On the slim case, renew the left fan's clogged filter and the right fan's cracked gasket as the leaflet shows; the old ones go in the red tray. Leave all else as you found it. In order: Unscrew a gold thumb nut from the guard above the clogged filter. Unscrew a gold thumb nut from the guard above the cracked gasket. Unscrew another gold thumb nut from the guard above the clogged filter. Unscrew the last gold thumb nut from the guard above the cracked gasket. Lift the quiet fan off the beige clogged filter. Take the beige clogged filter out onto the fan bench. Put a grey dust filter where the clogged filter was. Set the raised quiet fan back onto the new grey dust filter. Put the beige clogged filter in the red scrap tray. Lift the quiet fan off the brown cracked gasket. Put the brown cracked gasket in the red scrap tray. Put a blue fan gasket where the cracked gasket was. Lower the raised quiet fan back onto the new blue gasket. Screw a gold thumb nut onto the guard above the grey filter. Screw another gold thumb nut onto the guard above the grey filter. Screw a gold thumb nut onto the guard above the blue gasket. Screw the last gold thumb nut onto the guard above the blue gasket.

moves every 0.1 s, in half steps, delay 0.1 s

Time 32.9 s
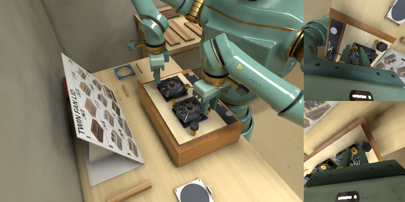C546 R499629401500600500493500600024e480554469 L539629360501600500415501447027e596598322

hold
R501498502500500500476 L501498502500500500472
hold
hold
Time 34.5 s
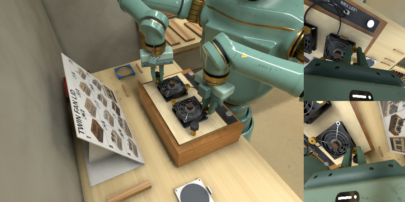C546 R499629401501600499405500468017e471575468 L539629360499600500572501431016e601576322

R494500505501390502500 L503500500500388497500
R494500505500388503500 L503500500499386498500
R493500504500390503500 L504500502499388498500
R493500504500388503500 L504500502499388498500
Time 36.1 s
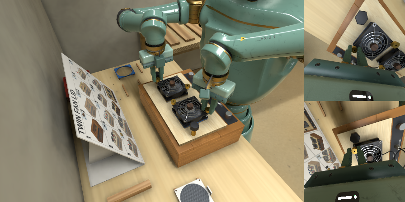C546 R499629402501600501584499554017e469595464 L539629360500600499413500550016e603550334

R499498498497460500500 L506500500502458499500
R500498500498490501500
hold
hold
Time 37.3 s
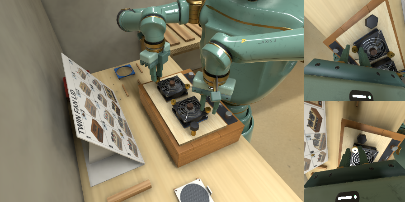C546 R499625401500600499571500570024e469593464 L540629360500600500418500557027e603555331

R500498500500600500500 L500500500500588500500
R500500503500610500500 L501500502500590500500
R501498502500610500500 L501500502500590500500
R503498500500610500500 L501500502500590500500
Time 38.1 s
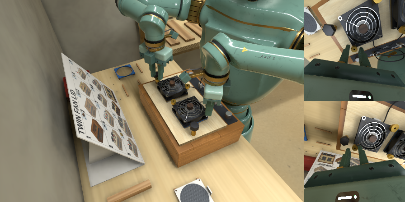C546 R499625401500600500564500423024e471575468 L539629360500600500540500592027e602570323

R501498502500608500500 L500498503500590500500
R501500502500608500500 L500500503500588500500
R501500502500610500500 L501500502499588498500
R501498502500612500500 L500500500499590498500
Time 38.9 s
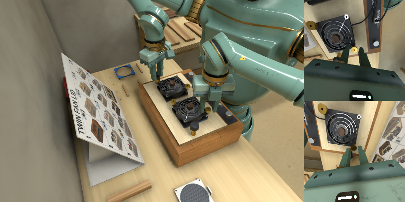C546 R499625401500600500417500445024e478558470 L539629360500600500598500479027e599586321

R501498502500610500500 L501500502500590500500
R501498502500610500500e520470498 L501500502500590500500
R501498502500610500500e506490500 L501500502500588500500
R501500502500610500500e498502501 L500500500500590500500
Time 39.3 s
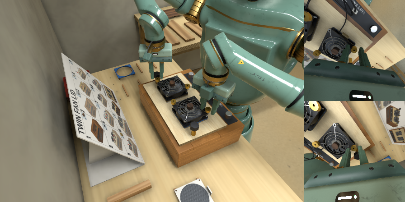C546 R499625402500600500403500526024e482551469 L539629360500600500562500422027e597593321

R500500500500610500500e498504501 L500500500500590500500e500518500
R500498500500612500500e498500501 L501500502501590502500e502502499
R501498502500610500500e500498500 L503500503500588500500e502498499
R501498502500610500500e498502501 L503500503500588500500e500500500
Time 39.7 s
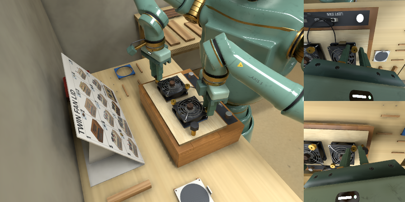C546 R499625402500600500455500589024e482551469 L540629360500600500499500400027e596595321

R500500500500586500500e497504500 L500500500500590500500e502498499
R500504500500540500500 L500500500500590500500e502498499
R500510500 L500498500500590500500e500504500
R503516500 L501496502500590500500e500504500
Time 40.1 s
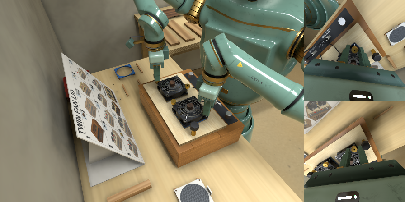C546 R498626401500600500493500600024e482552469 L540629360501600500436500423027e596595321

R503516500 L501498502500570500500
L500498500500534500500
hold
hold
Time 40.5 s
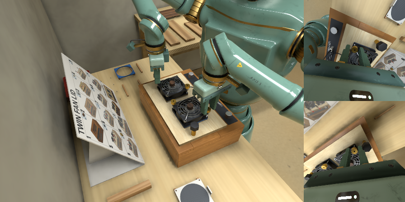C546 R499628401500600500493500600024e481553468 L539629360501600500415500448027e596596321

hold
L501500502
hold
L504500502
hold
L501498502
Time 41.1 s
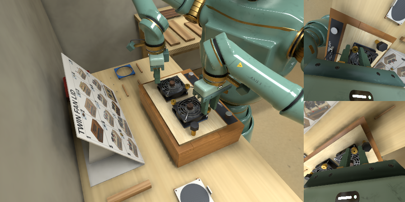C546 R499628401500600500493500600024e481553468 L540629360501600500415500448027e596596321

hold
hold
R501500502500500500476 L500500500500500500472
hold
R500498503500500500500
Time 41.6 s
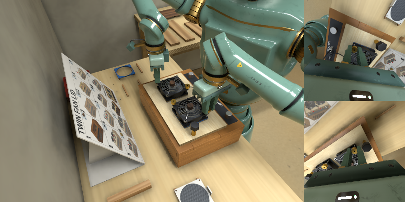C546 R499628401500600500493500600017e481553469 L539629360500600500415500447017e596596321

hold
R500500503500492500500 L504500505500492500500
R501500502500454500500 L504500505500452500500
R501500502500412500500 L504500505500412500500
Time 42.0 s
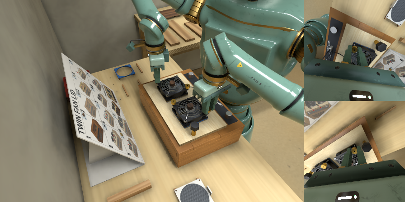C546 R499628401501600500478500597017e480554469 L539629360500600500424500435016e597594321

R500500503500394500500 L503500503500394500500
R500500503500388500500 L503500503500388500500
R500500503500388500500 L503500503500386500500
R500500503500388500500 L504500502500386500500
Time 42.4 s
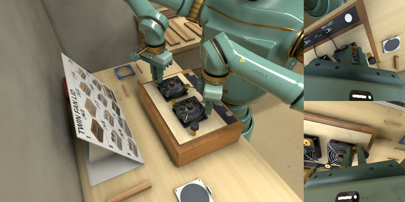C546 R499628401500600501414500550017e475563469 L539629360500600500496500400016e599585321

R498500504500386500500 L503498503502388499500
R497500505500388500500 L503500503502388499500
R497500505500388500500 L503500503500386500500
R494500505500388500500 L504500502499386498500
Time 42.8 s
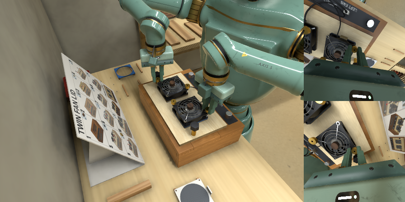C546 R499628401500600500405500468017e472572468 L539629360499600500572501431016e601575322

R494500505498388501500 L504500502500388497500
R494500505498386501500 L504500502502388499500
R494500505500386503500 L504500502502388499500
R493500504500388503500 L504500502500388497500
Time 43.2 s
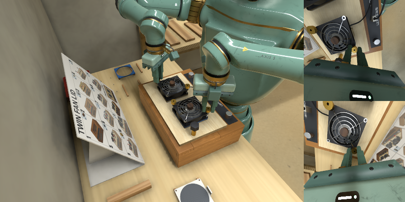C546 R500628401501600500461500408017e470581467 L539629360499600500600501507016e602566325

R493500504500388503500 L503500503500386497500
R491500502498390504500 L503500503500388497500
R491500502497390503500e496546493 L503500503502388499500
R491500502497388503500e498548491 L503500503502388499500e501450531
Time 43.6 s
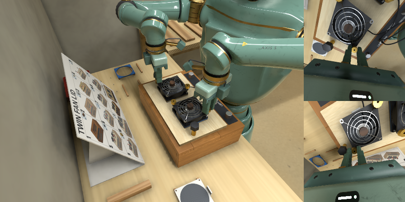C546 R500628401501600500543500410017e469589465 L539629360499600500560501580016e603557329

R492500499497388503500 L503500503500388497500
R493500498497390503500e500522494 L504500505500388497500e499468523
R493500498497388503500e500508500 L504500505502388499500e501486510
R493500498498388501500e500502503 L504500505502388499500e501494504
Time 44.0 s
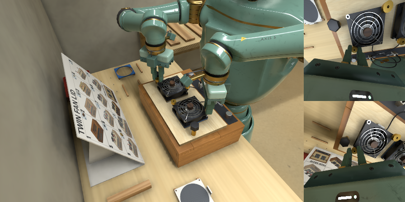C546 R499628402501600500596499473017e469594464 L539629360499600499480501598016e603550334

R496500498498388501500e498502501 L504498505502388499500e502500499
R496500498497390500500e500504500 L504498505502388499500e502502499
R496500498497388500500e500506500 L504498505503386500500e503498500
R497500500497398500500 L504498505503396500500e503498500
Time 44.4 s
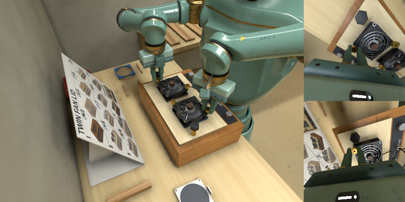C546 R499628402501600501584499554017e469595464 L539629360500600499413500550016e603550335

R499500498498436501500 L504498505502436499500
R499500498498476501500 L504498505500476500500e502504496
hold
hold
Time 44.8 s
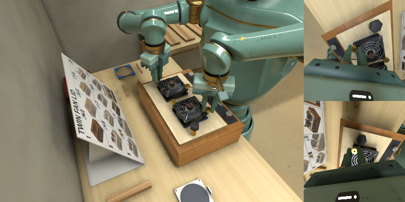C546 R499628402501600500565499576017e469597463 L539629360500600499403500523016e603550334

R500500500498500501515 L504498505502500499515
R500500500498500501507 L504498505502500499511
hold
hold
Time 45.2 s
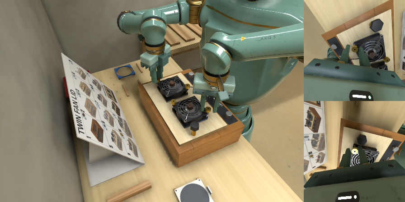C546 R499628402501600500565500576024e469597463 L540628361500600500403500523027e603550334

R500496500 L500500500500506500500
R500486500 L500500500500538500500
R500476500500508500500 L500498500500572500500
R502480499500548500500 L502500499500588500500
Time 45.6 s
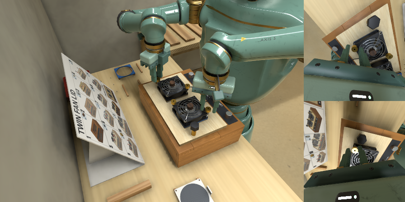C546 R499626401501600500567500574024e469595463 L540628360500600500413500549027e603553332

R502492499500590500500 L502500499500590500500
R500498500500608500500 L500500500500590500500
R501500502500610500500 L501502502500590500500
R501500502500610500500 L501502502500590500500
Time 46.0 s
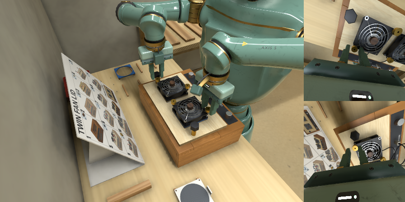C546 R499625401500600500600500508024e469585466 L540629360500600500464500593027e603562327

R501498502500610500500 L503502500500590500500
R501498502500610500500 L502500499500588500500
R501498502500610500500 L501498502500588500500
R501498502500610500500 L501498502500590500500
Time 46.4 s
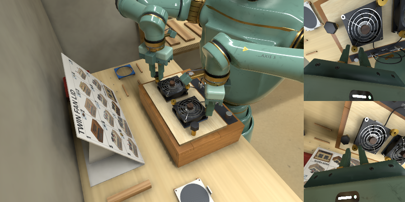C546 R499625401500600500573500431024e471576468 L540629360500600500531500595027e602569324

R501498502500612500500 L501500502500590500500
R501498502500610500500 L500500500500590500500
R501498502500608500500 L500498500500588500500
R500500500500610500500 L501498502498590501500
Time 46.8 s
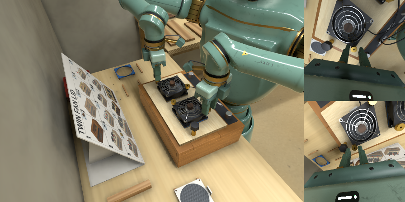C546 R499625401500600500496500400024e473568469 L540629360500600501585500553027e601577322

R500500500500610500500 L501500502498590501500
R500498500500612500500 L501500502500590500500
R500498500500612500500 L500500500500588500500
R500498500500608500500 L501500502500588500500
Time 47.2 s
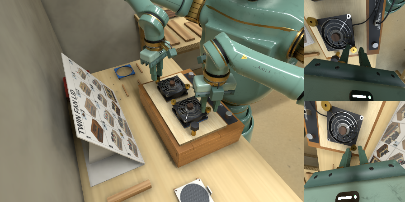C546 R498625401500600500422500437024e477559470 L540629360500600501599500487027e600584321

R501498502500608500500e529454496 L501500502500590500500
R501498502500610500500 L501500502498588501500
R501498502500612500500e517474498 L501498502498588501500e489538502
R501498502500610500500e504494499 L501498502500590500500
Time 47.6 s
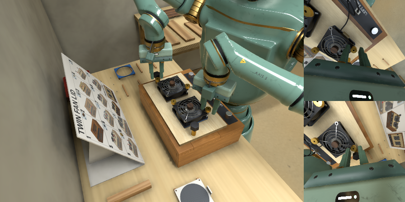C546 R499625401500600500401500516024e482551469 L540628360500600500569500428027e598592321

R501500502499610498500e498502501 L498500501500590500500e493522501
R501500502499610498500e498504501 L500502500500590500500e496508501
R501498502500610500500e497502500 L501500502500590500500e496504501
R501498502500612500500e499500498 L501500502500590500500e498502501
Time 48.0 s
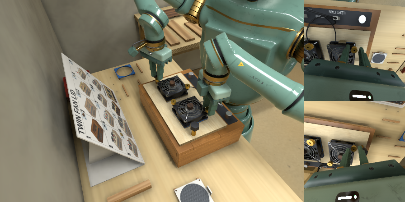C546 R499625401500600500446500584024e482551470 L540629360500600501507501400027e597595321

R500500500500602500500e502498499 L500500503498588501500e498498501
R501504502500562500500e497506500 L501500502500588500500e500498500
R503506500500522500500 L500500500500590500500e500498500
R501512502 L500498500500590500500
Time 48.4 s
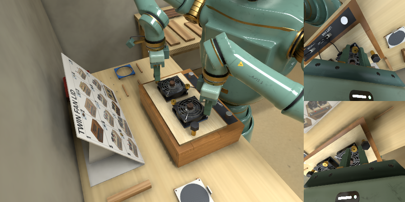C546 R499626401500600500493500600024e482552469 L540629360500600500442500418027e597595321

R501518502 L501498502500584500500
R500512500 L500500500500552500500
R500506500
hold
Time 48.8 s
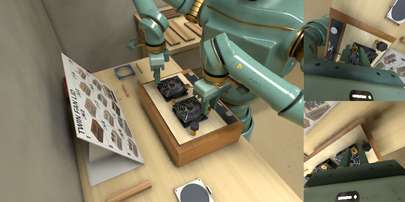C546 R499629401500600500493500600024e481553469 L540629360500600500415500448027e596598322

L501498502
hold
hold
R500500500500500500476 L501500502500500500472
hold
